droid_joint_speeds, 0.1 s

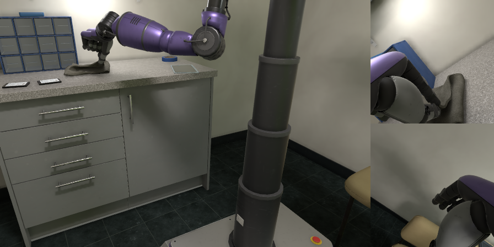R joints 69 5 -66 109 34 -114 77, 660 77 1328, 0 0 -100, 100 0 0, 168, tips 26 -18 216, 37 182 218, 7 183 219, -22 184 213, -49 181 180. L joints -11 -12 132 104 56 -48 -43, -395 898 991, -7 46 -88, 13 -87 -47, 0, tips 21 -71 217, 30 -90 220, 11 -79 109, -18 -75 98, -39 -73 89. Torso joints 760. Camera -663 -636 1231, 43 82 -39, 89 -46 0

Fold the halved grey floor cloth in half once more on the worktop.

[0.00, 0.00, 0.00, -0.01, 0.00, 0.00, 0.00, 0.00, 0.000, 0.000, 0.000, 0.000, 0.000, 0.000, 0.000, 0.000, 0.000, 0.000, 0.000, 0.000, 0.000, 0.000, 0.000, 0.12, 0.05, 0.12, -0.03, 0.01, -0.07, -0.17, 1.00, 0.000, 0.000, 0.000, 0.000, 0.000, 0.000, 0.000, 0.000, 0.000, 0.000, 0.000, 0.000, 0.000, 0.000, 0.000, -0.001]
